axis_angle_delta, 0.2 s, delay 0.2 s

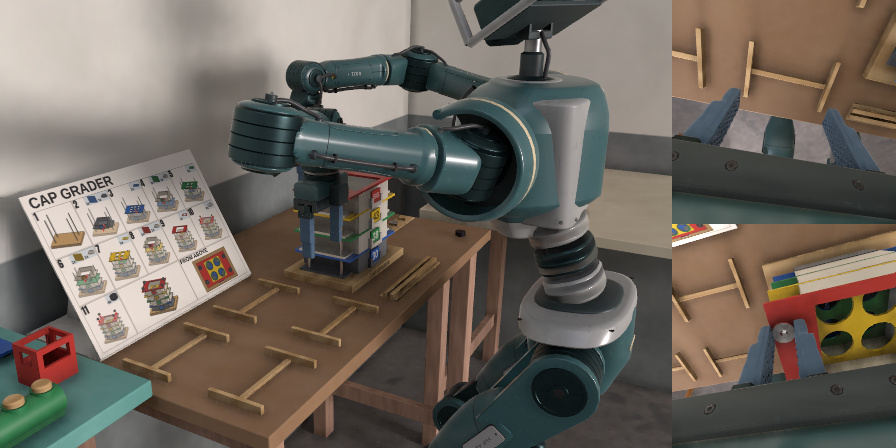R 467 6 218, 0 0 -100, 0 -100 0, 21. L 326 183 162, 0 0 -100, -1 -100 0, 84. Base. Camera -259 1159 584, 47 -82 -32, -87 -49 0

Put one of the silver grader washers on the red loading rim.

right position: 0.2 -0.1 -0.8; rotation: -0.16 -0.85 0.49 0.7; gripper: 3.1
